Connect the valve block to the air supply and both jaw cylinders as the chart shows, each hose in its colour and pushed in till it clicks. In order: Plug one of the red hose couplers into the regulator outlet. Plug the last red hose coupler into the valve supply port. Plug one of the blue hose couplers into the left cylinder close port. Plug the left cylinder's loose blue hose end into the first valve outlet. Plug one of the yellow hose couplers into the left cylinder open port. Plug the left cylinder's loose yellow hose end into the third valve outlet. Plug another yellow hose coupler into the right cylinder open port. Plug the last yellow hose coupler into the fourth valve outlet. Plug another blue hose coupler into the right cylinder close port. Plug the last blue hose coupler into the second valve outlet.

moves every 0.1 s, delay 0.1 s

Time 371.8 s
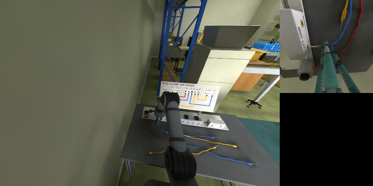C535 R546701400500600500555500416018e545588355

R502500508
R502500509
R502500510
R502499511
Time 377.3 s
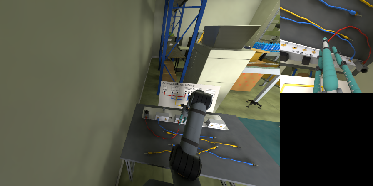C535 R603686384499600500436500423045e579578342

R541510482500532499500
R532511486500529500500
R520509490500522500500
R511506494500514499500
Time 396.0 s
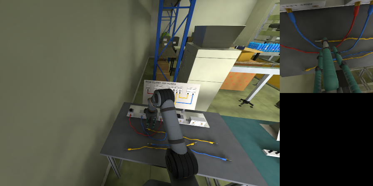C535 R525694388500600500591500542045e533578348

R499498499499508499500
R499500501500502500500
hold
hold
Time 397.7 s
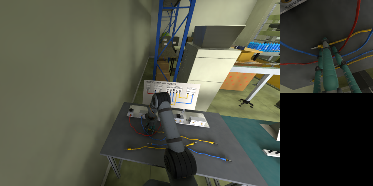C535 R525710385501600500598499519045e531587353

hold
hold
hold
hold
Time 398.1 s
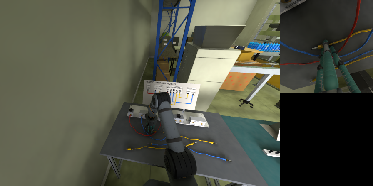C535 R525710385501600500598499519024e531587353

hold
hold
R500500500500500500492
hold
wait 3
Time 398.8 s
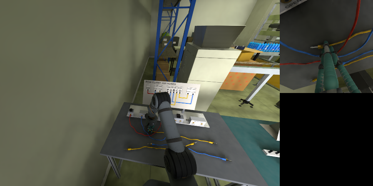C535 R525710385501600500598499519018e531587353

hold
hold
hold
R499498500
R499496501
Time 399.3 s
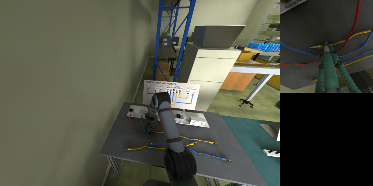C535 R525710385501600500598499519018e531587353

R500492501
R500489500
R500488500499503500500
R499487500499507500500
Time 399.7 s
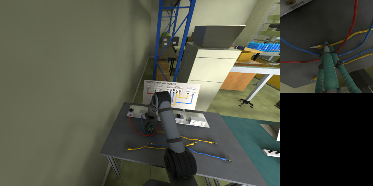C535 R525707385501600500598499519018e531584352

R499487501500515500500
R499487502500524500500
R498487502500529500500
R497487503500531500500
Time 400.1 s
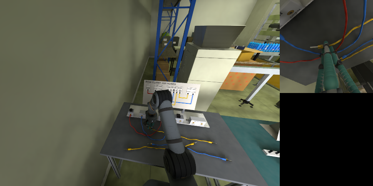C535 R525701386500600500600500497018e531581350

R495489505500531500500
R494492507500531500500
R493496509500531500500
R493501511500531500500
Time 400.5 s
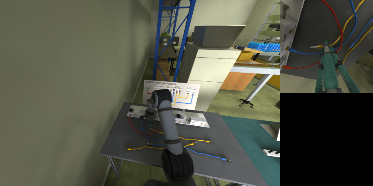C535 R523696388500600499587500451018e529579349

R494504512500528500500
R496506513500524500500
R498507512501515500500
R499508511501507500500
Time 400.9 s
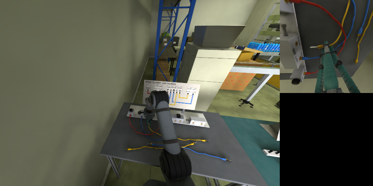C535 R520698393500600499559499419018e527583351

R501507511
R502506511
R502505511
R502503511
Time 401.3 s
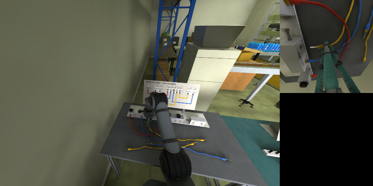C535 R520701398500600499554500416018e528588354

R502502509
R501501507
R501500504
R501500502
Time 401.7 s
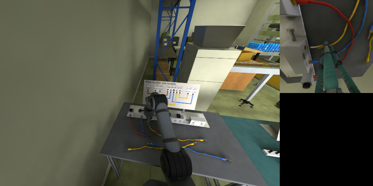C535 R521702402500600500554500416018e528592355

hold
hold
hold
R500499503
R501499507500501500500
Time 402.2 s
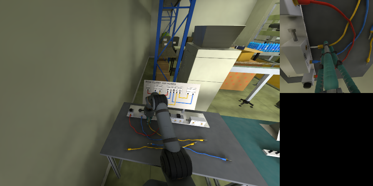C535 R521702403500600500554500416018e529593356

R502500509
R502500510
R502500511
R502500512
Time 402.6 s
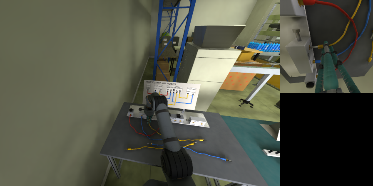C535 R522702406500600499553500415018e529596357

R502501512
R502501513
R503500516
R504500516
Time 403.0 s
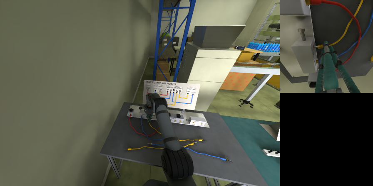C535 R523702411499600499553499415018e530602359

R505500518502500499504
R505500518
hold
hold
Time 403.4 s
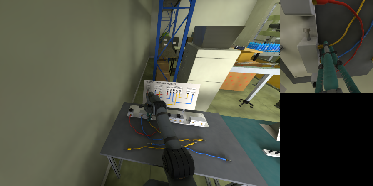C535 R523702414500600497553497415018e531610361

R503500507
R503500503
R502500500
R502500498
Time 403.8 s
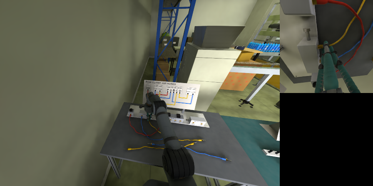C535 R523702414500600498553499415018e531607360

hold
hold
R502500498499500500514
R502500498499500500512
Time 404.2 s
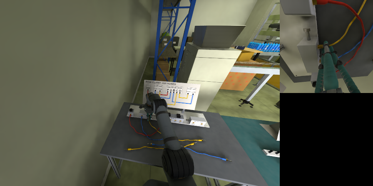C535 R523702413500600500553500415018e531604359

hold
hold
R501499498
R501493498
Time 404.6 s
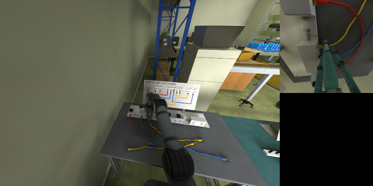C535 R523702413500600499553500415029e531604359

R502484497500500500515
R505469494500502500500
R511459489500505500500
R528468480500513499500
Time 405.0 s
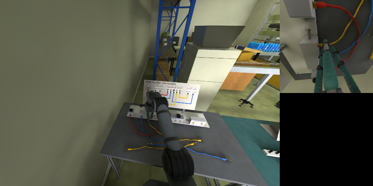C535 R524694412500600500552500415035e531597358

R544483473499522500500
R551494470499527500500
R551499470499528500500
R550500470499529500500
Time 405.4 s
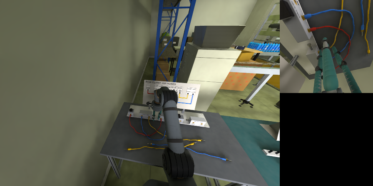C535 R541685402500600501525501403045e541580351

R552500471499529500500
R553499470499529500500
R552499470499529500500
R550500470499529499500
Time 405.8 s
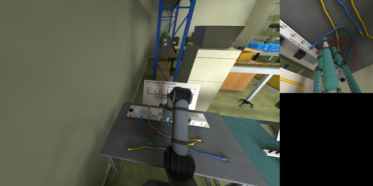C535 R564685389499600501481500402045e554573344

R549501471499529499500
R549503471499529500500
R549506472499529500500
R545510474499528499500
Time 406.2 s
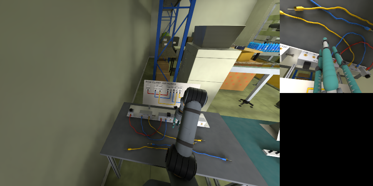C535 R586685376499600501440500420045e568570338

R538512478499527499500e522509493
R524511485499521499500
R513507492500514499500
R506504497
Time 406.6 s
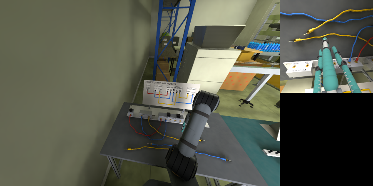C535 R602690367499600500414499449045e578573334

R502501499
R500500500500500500500
hold
hold
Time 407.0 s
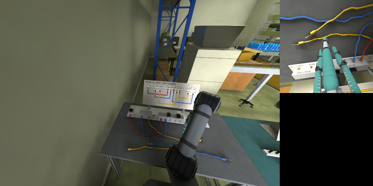C535 R604691366499600500411499454045e579574334

B500499500
B500491500
B500477500
B500462500
B500451501
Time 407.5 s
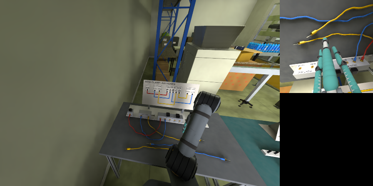C535 R605691366500600500411500454045e581573334

B499447501
B499448500
B500456500
B500468500
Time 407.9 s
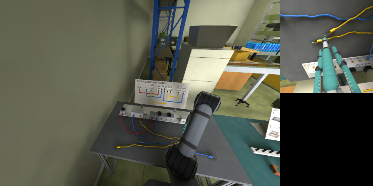C535 R604691366499600500411499454045e579574334

B500484500
hold
hold
hold
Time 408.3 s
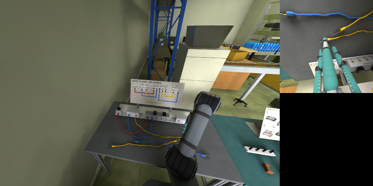C535 R604691366499600500411499454045e579574334

hold
hold
hold
hold
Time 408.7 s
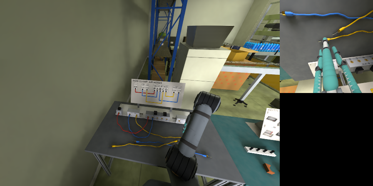C535 R604691366499600500411499454045e579574334

R498504502
R496509503500501500500
R493516505500502500500
R491521506500502500500
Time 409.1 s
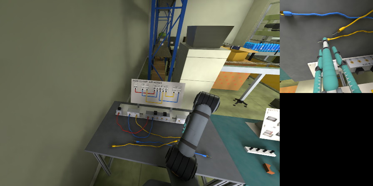C535 R603693366499600500411499455045e579575335

R492524506500502500500
R495525505
R497524502
R498520501
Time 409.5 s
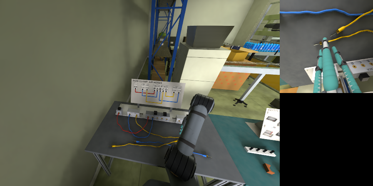C535 R600703368499600500410499457045e580582340

R499514500
R500508500
R500503500500501500500
R501501500
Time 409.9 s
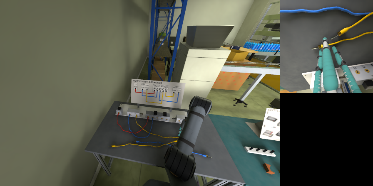C535 R599710369499600500410499457045e581587342

hold
R500500500501500500468
hold
hold
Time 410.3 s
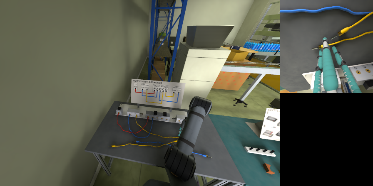C535 R600710369499600500409499458044e581587342

hold
hold
hold
hold
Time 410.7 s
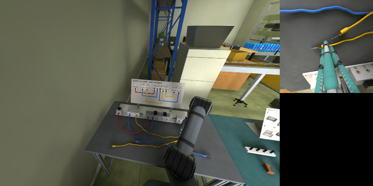C535 R600710369499600501409499458020e581587342

hold
hold
R500500500499500500492
hold
hold
